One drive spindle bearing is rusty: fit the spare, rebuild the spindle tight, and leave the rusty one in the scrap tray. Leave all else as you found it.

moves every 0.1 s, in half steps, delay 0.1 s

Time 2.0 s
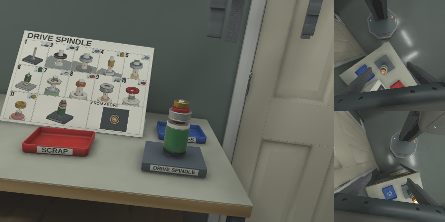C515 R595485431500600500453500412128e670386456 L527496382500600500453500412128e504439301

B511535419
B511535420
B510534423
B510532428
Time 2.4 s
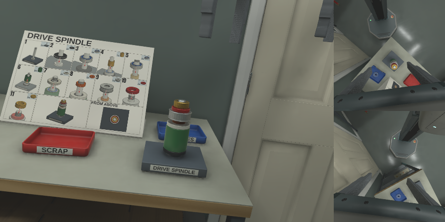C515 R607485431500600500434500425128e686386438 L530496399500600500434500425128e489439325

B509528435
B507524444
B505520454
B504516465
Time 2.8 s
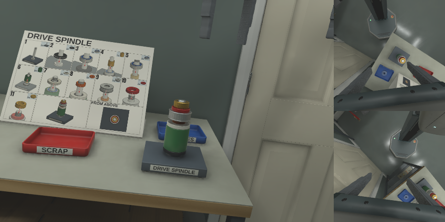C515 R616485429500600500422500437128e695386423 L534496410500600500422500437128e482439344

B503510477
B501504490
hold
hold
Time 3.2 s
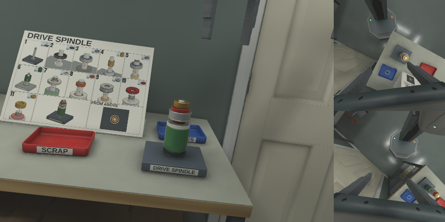C515 R618485428500600500420500440128e697386419 L536496413500600500420500440128e481439349

hold
hold
hold
L487512487500514500460
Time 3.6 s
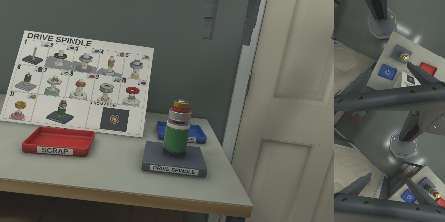C515 R618485428500600500420500440128e697386419 L536496413500600500420500440128e481439349

L471526478500532500460
L449548465500558500460
L433564456500580500467
L420578450500600500500e444580434
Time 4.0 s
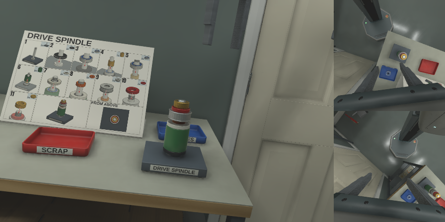C515 R618485428500600500420500440128e697386419 L530501409500600500408500461055e476446345

L417586448500608500500e447582429
L420592450500588500500e452578427
L431594456500558500500
L451586469500532500500
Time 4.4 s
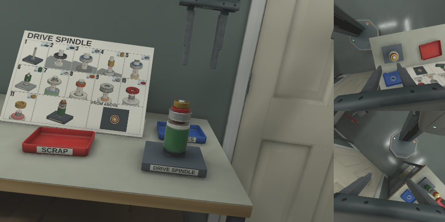C515 R618485428500600500420500440128e697386419 L517515402501600500400501509055e468458334

L473572479
L488548488
hold
hold
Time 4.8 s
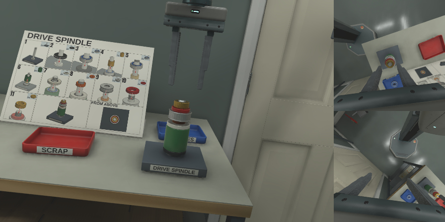C515 R618485428500600500420500440128e697386419 L514525399501600500401501515055e466464330

hold
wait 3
L502498497
L504496498
hold
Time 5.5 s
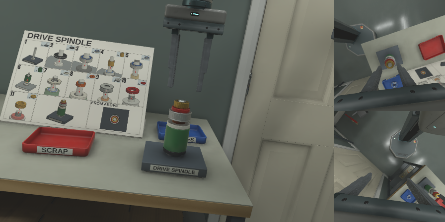C515 R618485428500600500420500440128e697386419 L514525399500600500401501515055e466464330

hold
hold
hold
L499518497500514500500
L498536499500526500500
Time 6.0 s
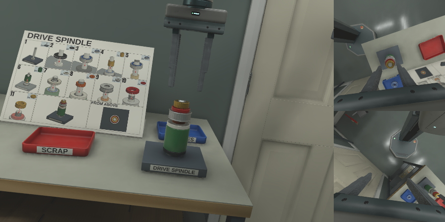C515 R618485428500600500420500440128e697386419 L514525399500600500401500516055e466464330

L498554499500536500500
L500556500500538500500
L500544500502528501500
L501530498
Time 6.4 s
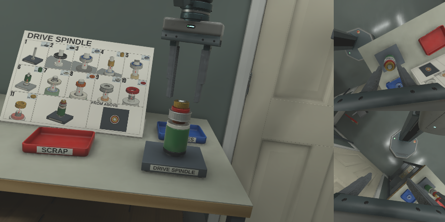C515 R618485428500600500420500440128e697386419 L514533399501600499406501534055e465470330

hold
hold
hold
L501498498500500500460
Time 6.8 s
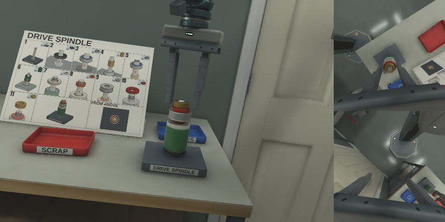C515 R618485428500600500420500440128e697386419 L514535399500600500407500537055e465471330

L501498498500500500460
L501498498500500500460
L504498498500500500490
L504498498500500500490
L504498498500500500490
hold
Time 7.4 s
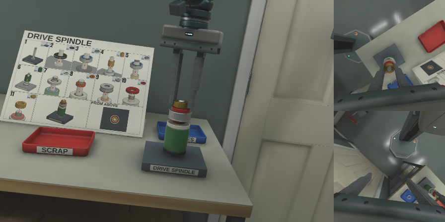C515 R618485428500600500420500440128e697386419 L513535400500600500407500536034e465471330

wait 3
L504498498500478500500
L504498498500452500500e501496503
L504498498500416500500
L505498496498386499500
L505498496498366499500e501494503
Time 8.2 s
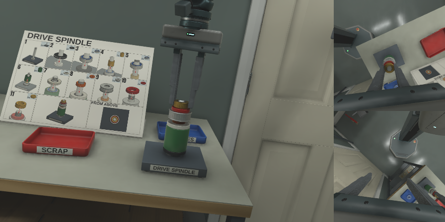C515 R618485428500600500420500440128e697386419 L513535400500600500401500512034e465470330

L505498496500356500500
L505498496500354500500
L505498496500352500500e500492500
L505498496500352500500
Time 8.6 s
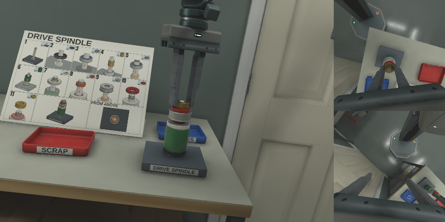C515 R618485428500600500420500440128e697386419 L513535400500600500419500441034e465469330

L507498497500352500500
L507498497501352498500
L507498497501352498500
L507498497501352498500e502490501
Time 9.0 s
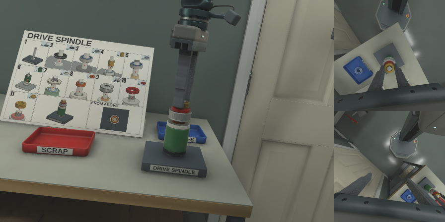C515 R618485428500600500420500440128e697386419 L513535399500600500484500401034e465469330

L507498497500352500500
L507498497500352500500
L507498497500352500500
L505498499500352500500
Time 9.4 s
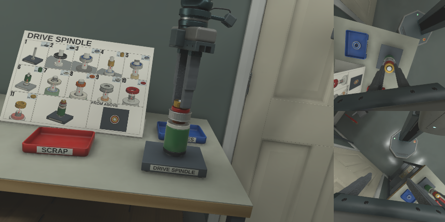C515 R618485428500600500420500440128e697386418 L513535399500600500558500418034e465467330

L505498499500352500500
L505498499502352501500e500492500
L505498499502352501500
L505498499500352500500
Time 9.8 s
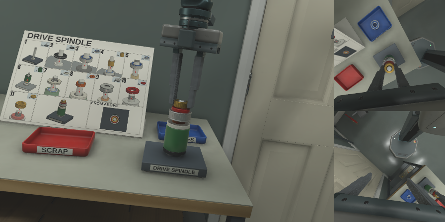C515 R618485428500600500420500440128e697386419 L513535399500600500598500482034e465466329

L505498499500352500500
L505498499500352500500e502492504
L505498499500352500500
L505498499499352502500
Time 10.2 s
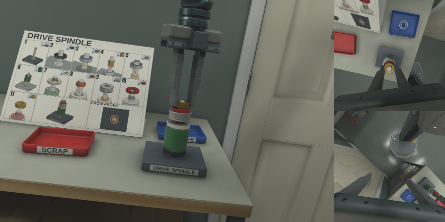C515 R618485428500600500420500440128e697386419 L514535399500600500582500557034e465465329

L505498499499352502500
L504498498499352502500e501492503
L504498498499352502500
L504498498499352502500
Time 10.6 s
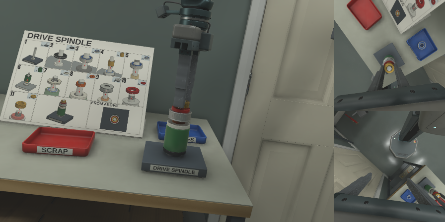C515 R618485428500600500420500440128e697386419 L514535399500600500519500598034e466464329

L504498498499358502500e501490503
L502498497500394500500
hold
hold
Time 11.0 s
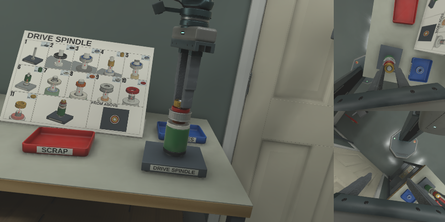C515 R618485428500600500420500440128e697386419 L514535400500600500453500588034e466463329

hold
hold
hold
L505498496498546499515
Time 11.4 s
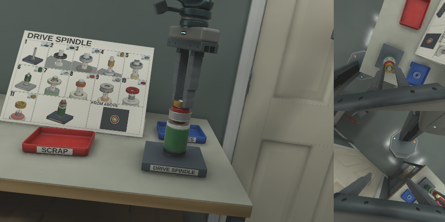C515 R618485428500600500420500440128e697386419 L514535400500600500447500585034e466463329

L505498496498594499510
L502498497500634500500e501506503
L500498500500652500500
L500498500500658500500
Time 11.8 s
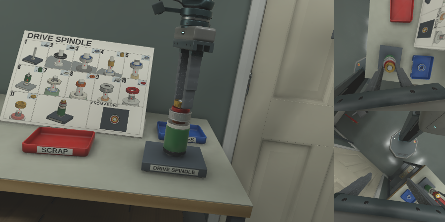C515 R618485428500600500420500440128e697386419 L514535399500600500500500600044e466464330

L500496500500660500500
L501498498500660500500
L501498498500660500500e498506499
L501500498501660498500
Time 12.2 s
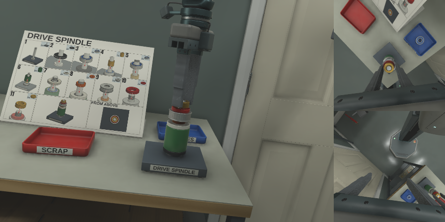C515 R618485428500600500420500440128e697386419 L514535399500600499568501574044e466465330

L501500498501662498500
L501498498501662498500
L499498497500662500500e498506499
L501498498500660500500
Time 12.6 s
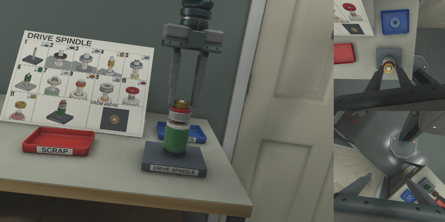C515 R618485428500600500420500440128e697386419 L514535399500600500600500497044e465467330

L501500498500660500500
L501500498500660500500
L501500498500662500500e498508499
L501498498500662500500
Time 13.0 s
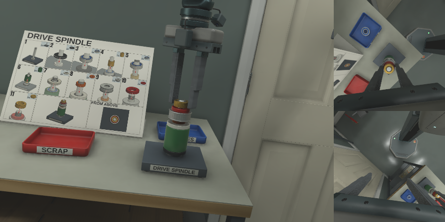C515 R618485428500600500420500440128e697386419 L514535399500600500563500423044e465468330

L501498498500662500500
L501498498500660500500
L501500498500660500500e501508503
L501500498500660500500
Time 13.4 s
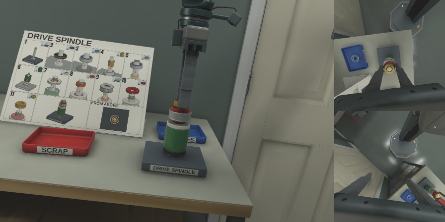C515 R618485428500600500420500440128e697386419 L514535399500600500483500401044e465469330

L501498498500662500500
L501498498500662500500
L501498498500662500500e501506503
L499498497500654500460
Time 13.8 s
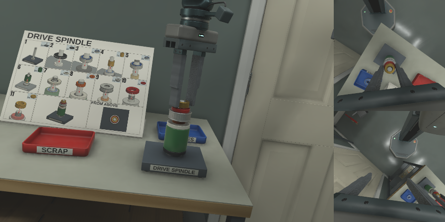C515 R618485428500600500420500440128e697386419 L514535399500600500414500448044e465470330

L499498497500584500460
L503498499500492500490
L504498498500410500490e502494504
L505496499500364500490
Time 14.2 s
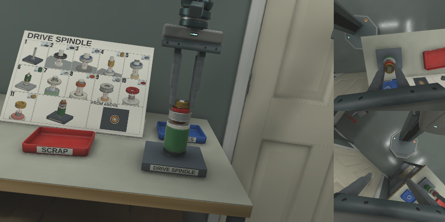C515 R618485428500600500420500440128e696385419 L513535399500600500401500484034e465470330

L505496499500346500500
L505496499500340500500
L505496499500340500500e501494503
L504496498500340500500
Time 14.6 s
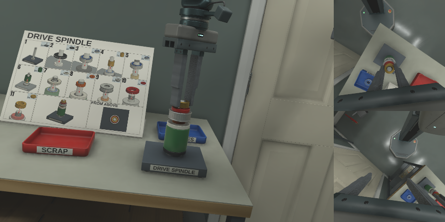C515 R618485428500600500420500440128e697386419 L514535399500600500442500419034e465469330

L504496498500338500500e502490504
L504496498500338500500
L504496498500338500500
L504496498500338500500e502490504
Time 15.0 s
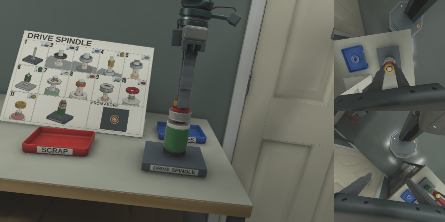C515 R618485428500600500420500440128e697386419 L514535399500600500523500403034e465468330

L504496498500338500500
L504496498500338500500
L504496498500338500500
L504496498500338500500e502490504
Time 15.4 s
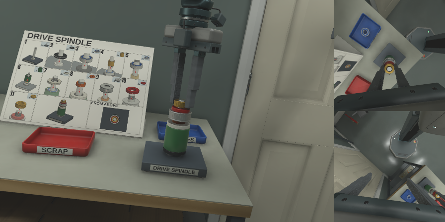C515 R618485428500600500420500440128e697386419 L514535400500600500589500454034e465467330

L504496498500338500500
L504496498500338500500
L505496496500338500500
L505496496500338500500e502488501
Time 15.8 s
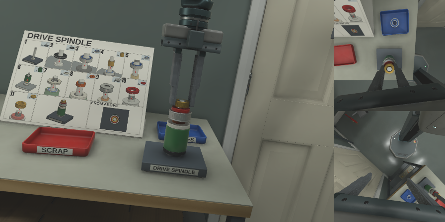C515 R618485428500600500420500440128e697386419 L513535400500600500593500537034e465466329

L505496496500338500500
L505496496500338500500
L505496496500340500500
L507496497500340500500e502488504
